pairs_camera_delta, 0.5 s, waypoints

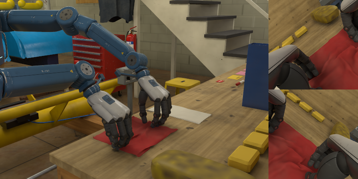R -58 186 1031, 6 94 34, 87 11 -48, 19, tips 22 42 176, 30 79 178, 6 85 177, -17 85 173, -40 88 155. L 74 139 1193, -3 97 24, -69 -19 70, 36, tips 21 -28 176, 30 -83 178, 6 -88 177, -18 -81 173, -39 -87 155. Camera 1345, -1 -96 -28

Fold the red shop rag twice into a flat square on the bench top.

R: position x=+0 y=+5 z=+1 rotation rx=-0.2 ry=+0.0 rz=-0.2 grip=-19 thumb thumb_x=+0 thumb_y=+10 thumb_z=+0 index index_x=+0 index_y=-10 index_z=+0 middle middle_x=+0 middle_y=-8 middle_z=+0 ring ring_x=+0 ring_y=-10 ring_z=+0 little little_x=+1 little_y=-10 little_z=+0 | L: position x=-1 y=+7 z=+2 rotation rx=-0.4 ry=+0.2 rz=-0.1 grip=-8 thumb thumb_x=+0 thumb_y=+0 thumb_z=+0 index index_x=+0 index_y=+10 index_z=+0 middle middle_x=+0 middle_y=+8 middle_z=+1 ring ring_x=+0 ring_y=+11 ring_z=-1 little little_x=+0 little_y=+11 little_z=+0
